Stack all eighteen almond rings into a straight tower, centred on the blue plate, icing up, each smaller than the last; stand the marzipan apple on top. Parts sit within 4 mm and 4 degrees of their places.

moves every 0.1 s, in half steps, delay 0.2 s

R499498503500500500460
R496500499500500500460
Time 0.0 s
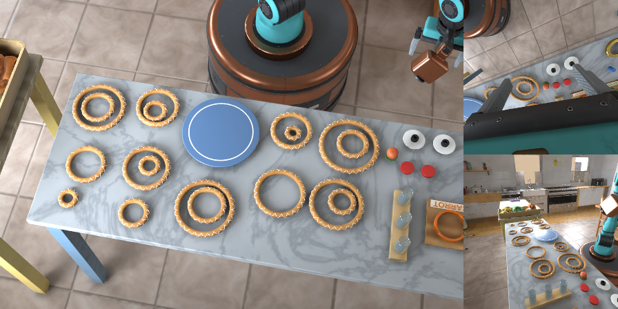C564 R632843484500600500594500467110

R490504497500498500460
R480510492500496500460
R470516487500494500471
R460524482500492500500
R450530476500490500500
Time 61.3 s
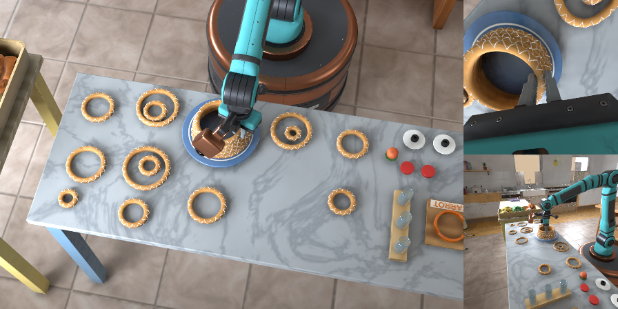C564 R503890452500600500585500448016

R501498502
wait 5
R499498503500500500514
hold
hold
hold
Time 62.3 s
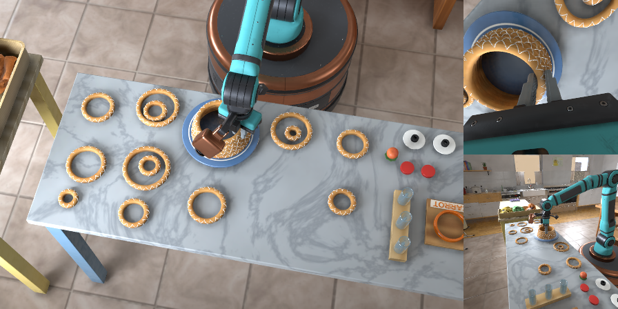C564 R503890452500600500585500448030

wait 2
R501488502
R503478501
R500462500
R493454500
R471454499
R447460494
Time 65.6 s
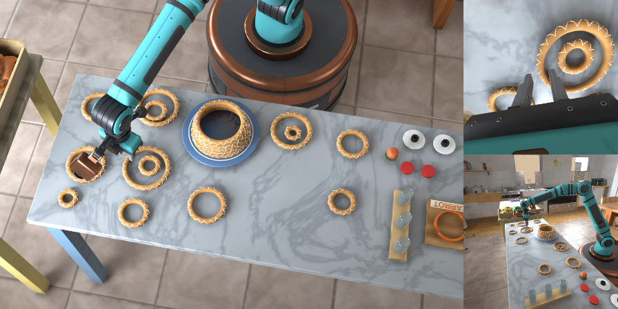C564 R422900441500600500585500448030

R503504501
R503510501
R506510501
R504510502
R504508502
R503510501
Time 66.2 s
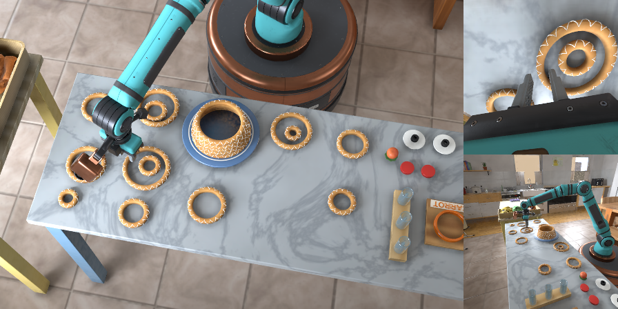C564 R422902441500600500585500448030

R503510501
R503510501
R501510502
R501508502
hold
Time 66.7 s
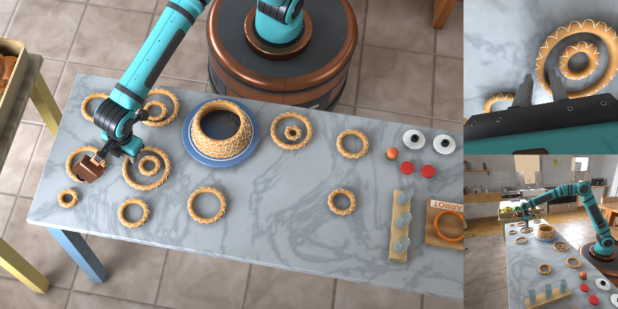C564 R422905441500600500585500448030

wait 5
R503496501
hold
hold
R503498501500500500494
hold
R503498501500500500494
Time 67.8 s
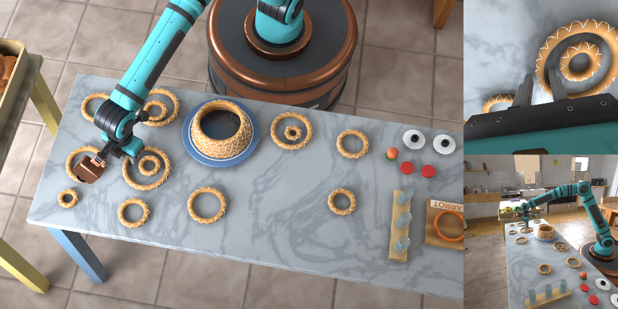C564 R422906441500600500585500448024

hold
R503496501500500500494
hold
hold
R501496502
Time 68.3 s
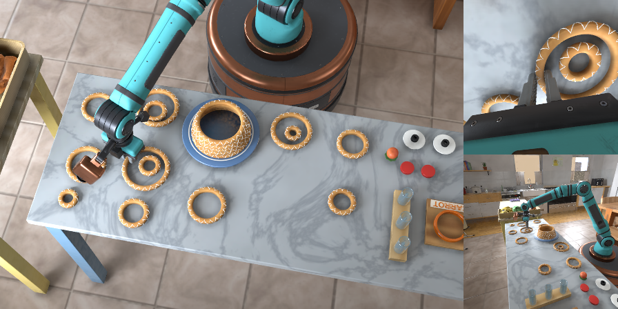C564 R422906441500600500585500448016

R501496502500500500494
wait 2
R503488501
R503478501
R503462501
R502448499
R502430499
R505416501
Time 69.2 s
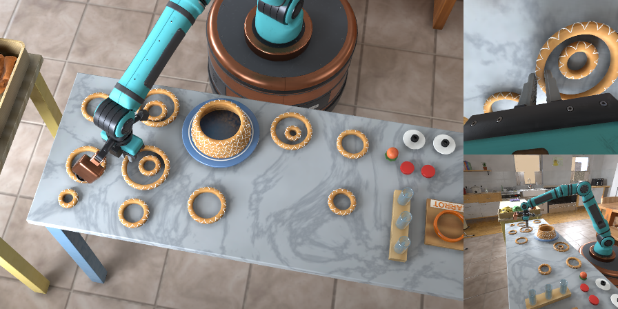C564 R423902441500600500585500448016

R515402510
R531396521
R560416534
R585446544
R603476554
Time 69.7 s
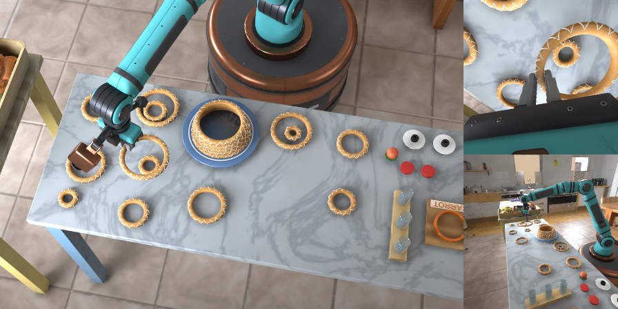C564 R426883443500600500585500448016

R608492558
R608498561
R608500558
R609500555
R608500554
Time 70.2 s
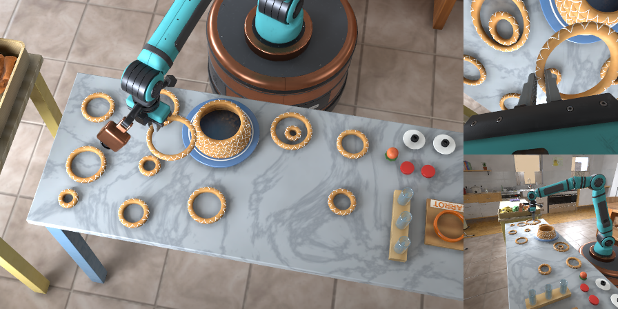C564 R450879456500600500585500448016

R600498552
R589498546
R572502538
R559508527
R537514518
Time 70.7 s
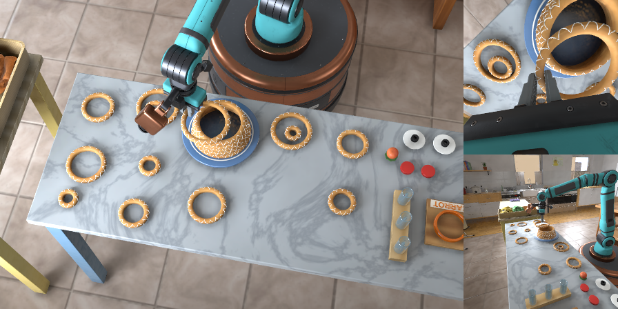C564 R471879467500600500585500448016

R521514511
R508512505
hold
hold
hold
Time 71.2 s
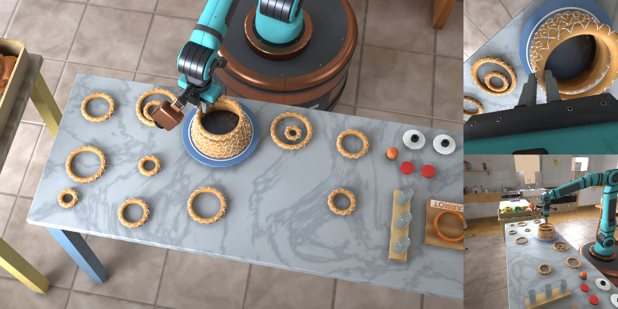C564 R476882469500600500585500448016

R499500503
R501504502
R502506503
R502506503
R502506503
R501506502
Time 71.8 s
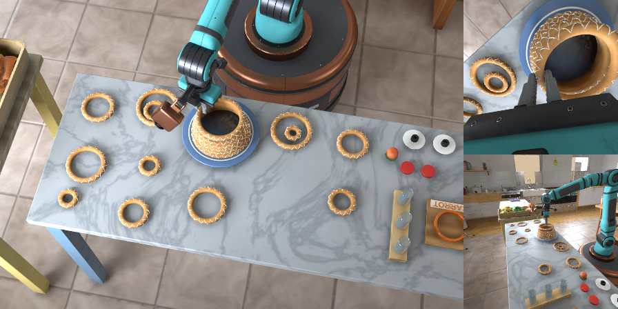C564 R476884469500600500585500448016

hold
hold
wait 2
R499500503
R499502503
R499504503
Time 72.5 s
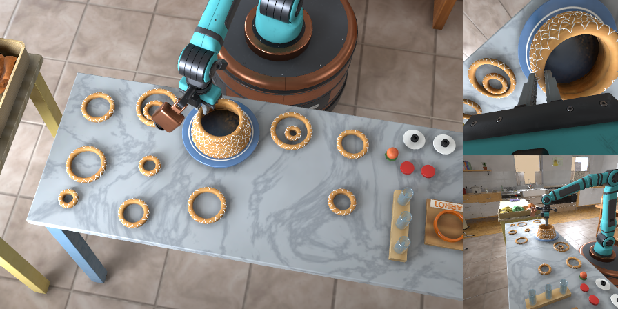C564 R476885469500600500585500448016

R501502502
hold
R503500501
R503500501
hold
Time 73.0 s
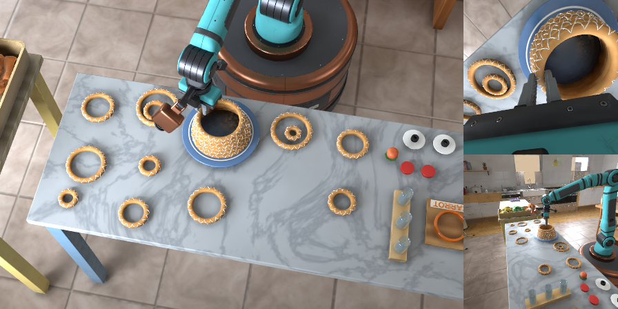C564 R476886469500600500585500448016

R501500502
R501502502
hold
R501498502
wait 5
R501498502500500500514
R501498502500500500512
hold
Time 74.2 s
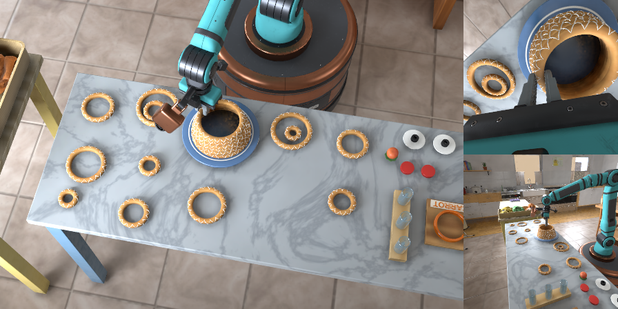C564 R476886469500600500585500448028

hold
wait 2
R501488502
R501478502
R499462503
R495454508
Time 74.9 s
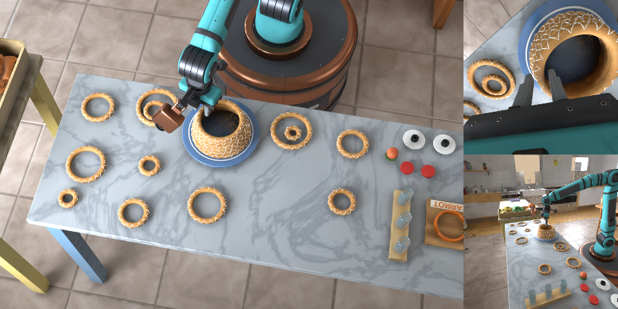C564 R476885469500600500585500448028

R476454519500504500500
R453460534500510500500
R426476548500520500500
R407492559500530500500
R399502565500536500500
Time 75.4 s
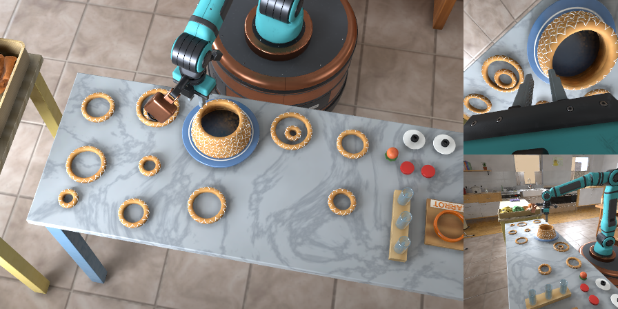C564 R467876475501600500581499442028

R397502569501536502500
R398504569501536502500
R401512571501536501500
R409534563501536501500
R423558553502536501500
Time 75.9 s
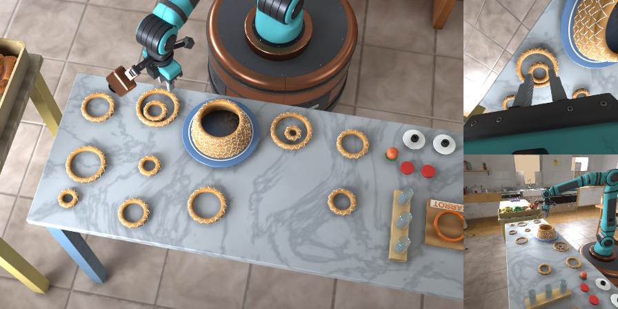C564 R446878489501600499564499423028

R448576536500532503500
R471584522501528503500
R492574509
R501560503
R503542499
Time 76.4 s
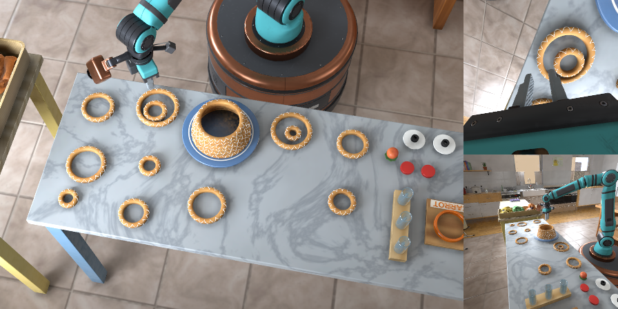C564 R435895496500600500544500410028

R502528501500500500500
R502514501
hold
hold
hold
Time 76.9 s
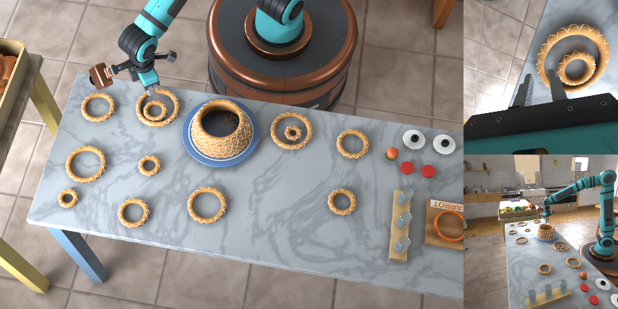C564 R435900496500600500544500410028

R502500501
R502504501
R502508501
R503510499
R503512499
R502512501
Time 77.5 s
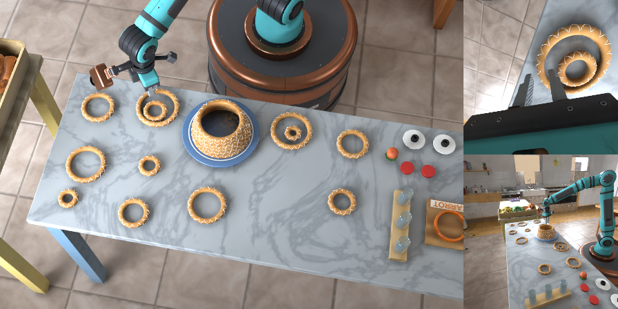C564 R435902496500600500544500410028

R501510503
R501510503
R502510501
R503510499
R503508499
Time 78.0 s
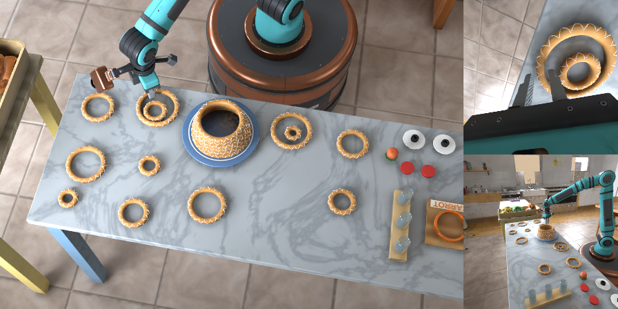C564 R435905496500600500544500410028

hold
hold
hold
R502496501500500500494
hold
R502496501500500500494
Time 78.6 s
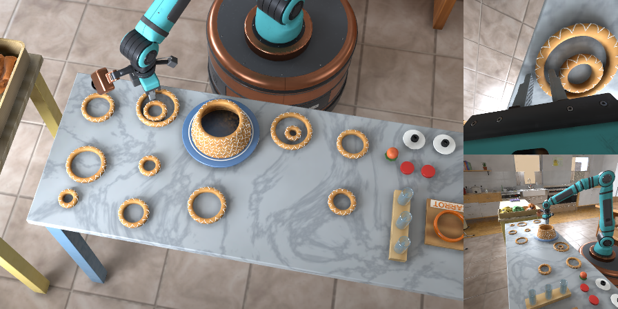C564 R435906496500600500544500410028

R504498502500500500494
R504498502500500500494
hold
R502498501
R502498501499500502494
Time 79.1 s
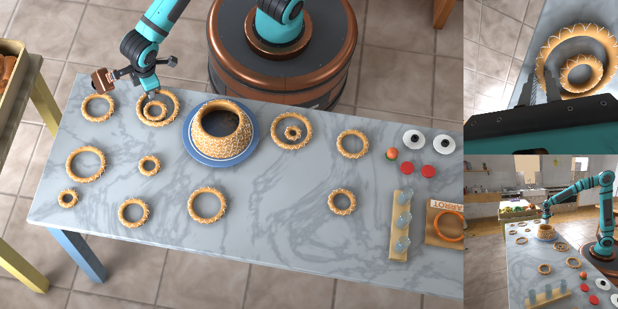C564 R435906496501600500544500410016

hold
hold
R502498501500500500500
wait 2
R500490500
R500482500
R500466500
R502454501
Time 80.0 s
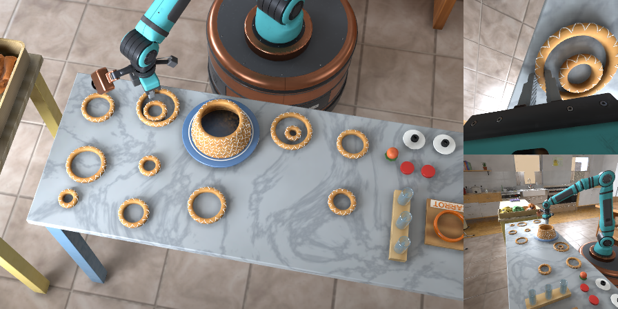C564 R435904496500600500544500410016

R502436501500494500500
R502422501500488500500
R503406499500482500500
R511400497500478500500
R529404484500474500500
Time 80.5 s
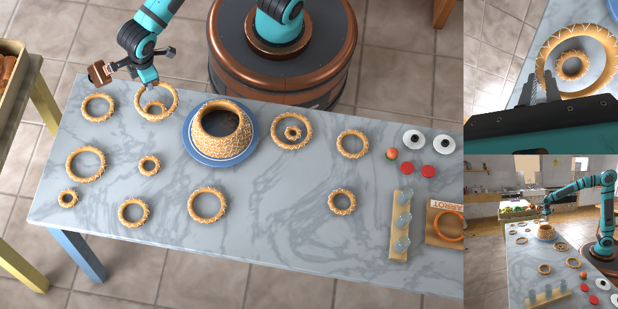C564 R435889496500600500550500414016

R553418471500472500500
R573448455500472500500
R587472445498474499500
R595492440498474499500
R597500441498474499500
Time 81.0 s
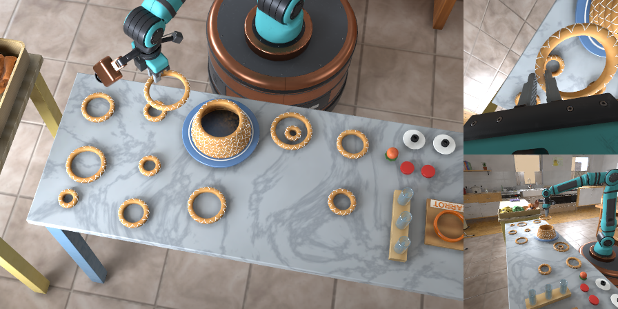C564 R446876489500600500566500425016

R598502441499474499500
R596502444499474499500
R588500448499478499500
R577502455499482498500
R562504463499490498500
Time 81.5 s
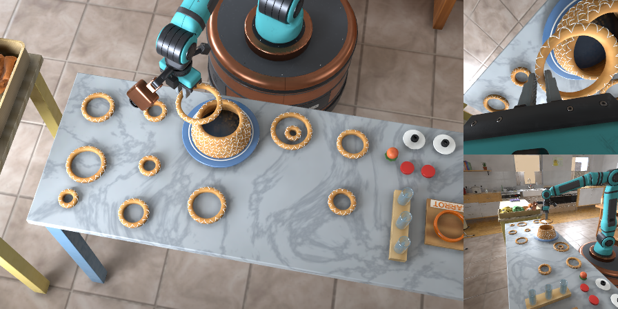C564 R469876475500600500581500441016

R548508471
R531512481
R515516490
R505512497
hold
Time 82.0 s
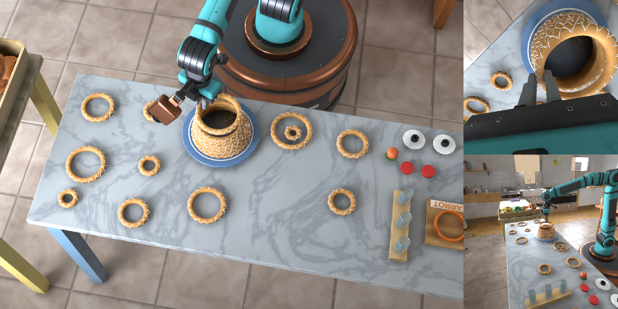C564 R477879469500600500582500443016

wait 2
R501498502
R503502501
R504506502
R504508502
R503508501
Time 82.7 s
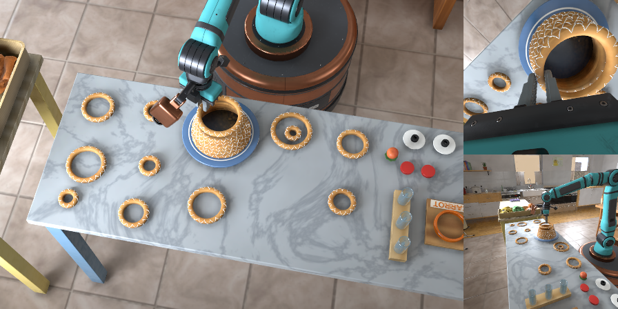C564 R477880469500600500582500443016

R500508500
R500508500
hold
R503502501
R502500499
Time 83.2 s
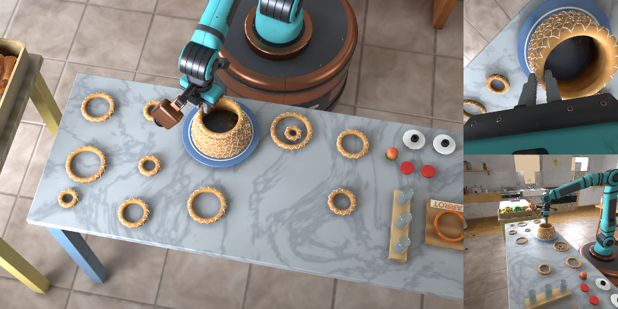C564 R477882469500600500582500443016

R502502499
hold
R501500502
R501500502
R503502501
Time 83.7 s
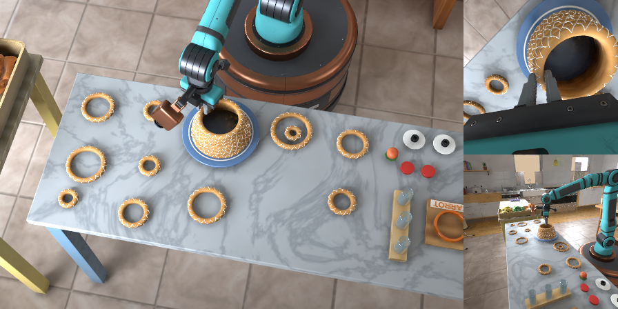C564 R477883469500600500582500443016

R501498502
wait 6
R501496502
R501494502
hold
R499494503
hold
R498496504
hold
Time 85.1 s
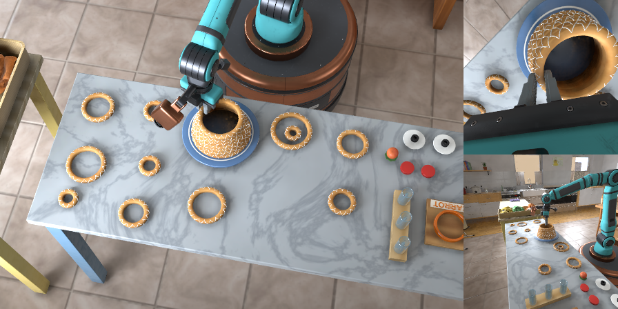C564 R477883469500600500582500443016

R501500504
hold
R501502502
hold
R501502502
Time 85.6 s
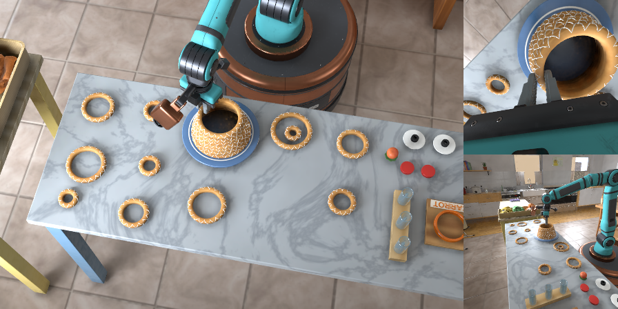C564 R477883469500600500582500443016

R501498502
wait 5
R501498502500500500515
R501498502500500500512
hold
hold
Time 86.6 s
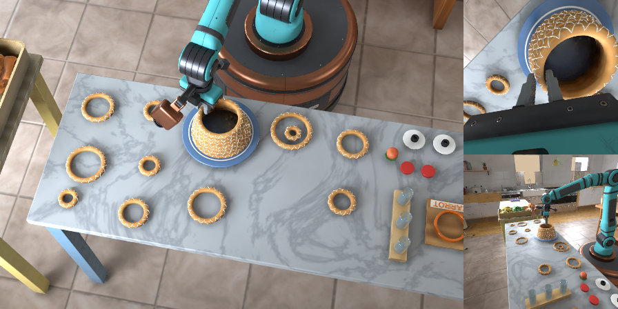C564 R477883469500600500582500443028

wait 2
R501490502
R501482502
R502470503
R507462503
R520454501
R537454501500498500500
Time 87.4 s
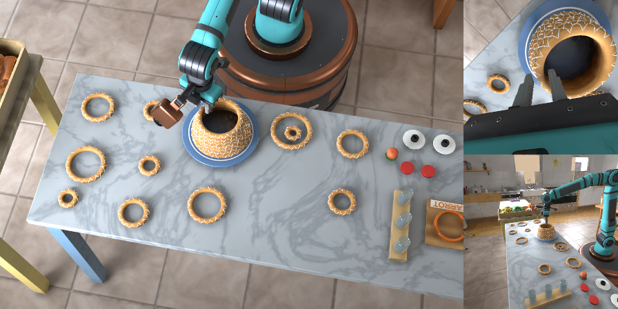C564 R477880469500600500582500443028

R564468502500488500500
R584484503500476500500
R598494500500466500500
R599498499500464500500
R598496498500464500500
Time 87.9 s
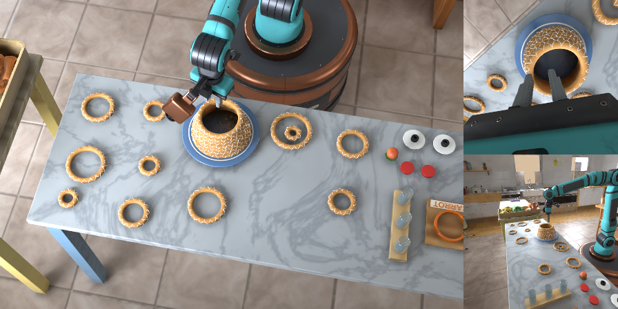C564 R489873469500600500587500451028

R598500499499466498500
R598500498499466498500
R599500499499464498500
R599498500499464498500
R601500503500464498500
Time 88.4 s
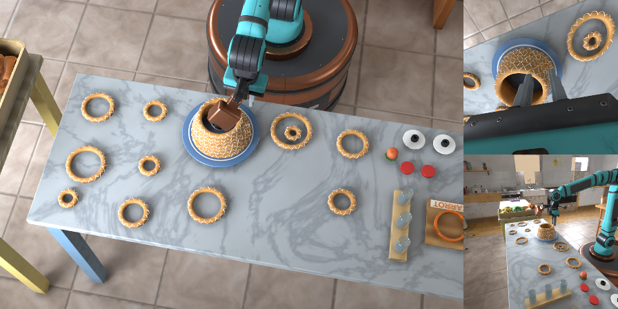C564 R511874469500600500597500477028

R602500503500466498500
R601500503500466500500
R598500500500464498500
R596504500500464498500
R590518499500464498500
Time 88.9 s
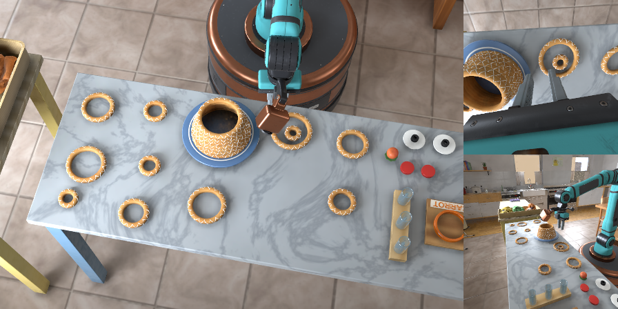C564 R534874469499600500600501505028

R583538501500466498500
R563562502500466498500
R543578502500466498500
R521582500498472499500
R508576501498480499500
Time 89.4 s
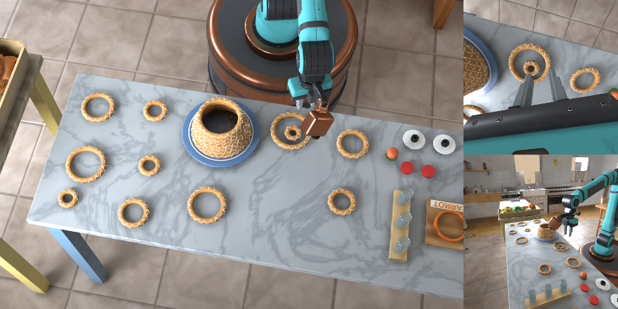C564 R552882469500600501595500532028

R501562503498488499500
R501550503
R501536503
R499524502
hold
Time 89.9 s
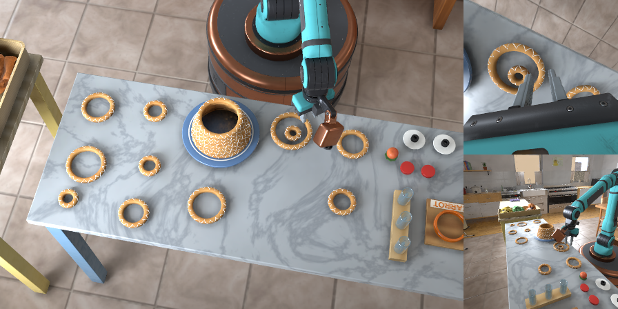C564 R554898469500600500590500544028

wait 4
R498498504
hold
R496498503
hold
hold
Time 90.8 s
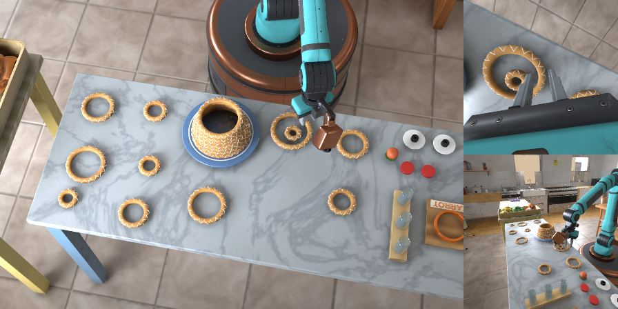C564 R554900469500600500590500544028

hold
R501498503
R501502503
R502506501
R502510501
R502512501
R499512502
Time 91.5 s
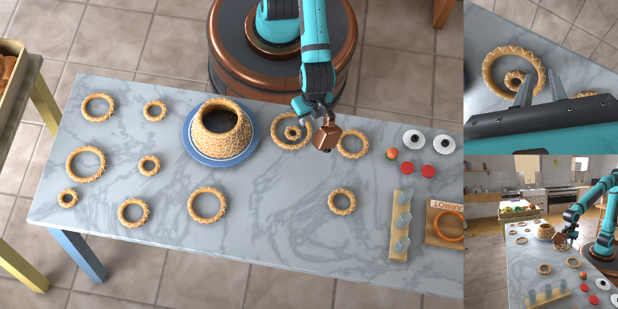C564 R554901469500600500590500544028

R499510502
R499510502
R499510502
R499510502
R499510502
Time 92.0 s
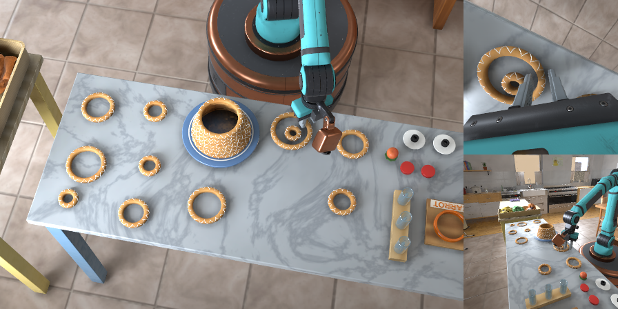C564 R554904469500600500590500544028

hold
hold
hold
R499498502500500500494
hold
hold
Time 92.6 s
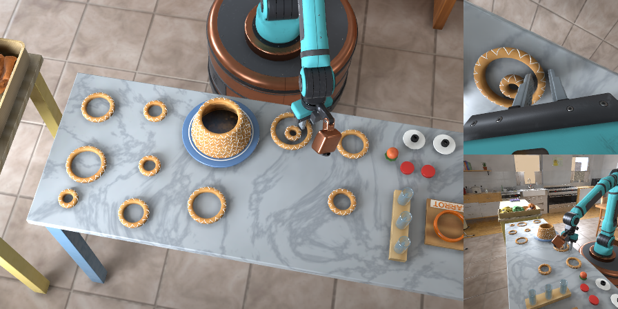C564 R554906469500600500590500544028

R499498502500500500494
hold
R499498502500500500494
hold
R499496502500500500496
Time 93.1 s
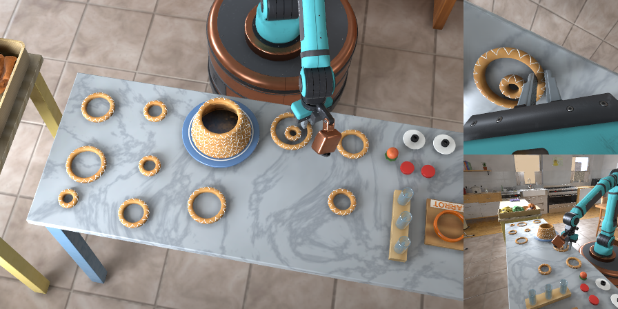C564 R554906469500600500590500544014

hold
R499496502500500500496
R499498502500500500504
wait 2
R499490502
R499480502
R499462502
R499448502498502499500
R499432502498506499500
